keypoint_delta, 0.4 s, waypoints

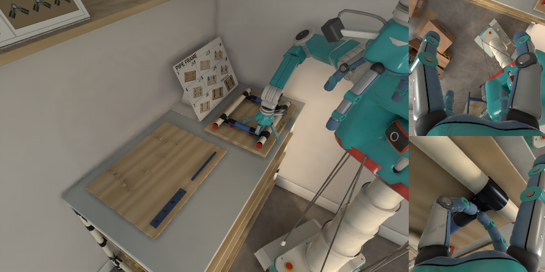R 259 768 816, -6 100 4, -58 0 -81, 5, tips 0 -9 111, 92 0 112, 0 9 111, -92 0 112. L 248 225 291, 0 100 0, -45 0 89, 126, tips 0 73 123, 73 0 123, 0 -73 123, -73 0 123. Base. Camera 1616, 0 70 72, 100 0 0

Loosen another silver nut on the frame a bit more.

R500501500486499500513500501t500507496i494500504m500490493r507500505 L499500500501500500501500500 B500500500
